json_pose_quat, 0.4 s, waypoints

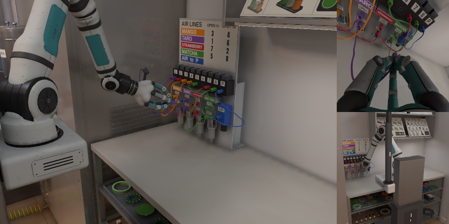R 608 162 238, 87 -24 -44, -37 -89 -26, 5, tips 0 -11 148, 11 -4 147, 5 7 147, -6 10 147, -9 -3 147. Base. Camera -81 -814 594, 55 77 -32, 81 -58 0
{"arm": {"position": [0.608, 0.162, 0.238], "rotation": [0.008, -0.815, 0.235, -0.530], "gripper": 0.005, "thumb": [0.000, -0.011, 0.148], "index": [0.011, -0.004, 0.147], "middle": [0.005, 0.007, 0.147], "ring": [-0.006, 0.010, 0.147], "little": [-0.009, -0.003, 0.147]}, "base": [0.000, 0.000, 0.000]}

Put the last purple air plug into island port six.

{"arm": {"position": [0.692, 0.164, 0.283], "rotation": [0.037, -0.818, 0.058, -0.572], "gripper": 0.000, "thumb": [0.000, -0.008, 0.147], "index": [0.004, -0.001, 0.144], "middle": [0.002, 0.003, 0.144], "ring": [-0.003, 0.004, 0.144], "little": [0.000, 0.000, 0.142]}}
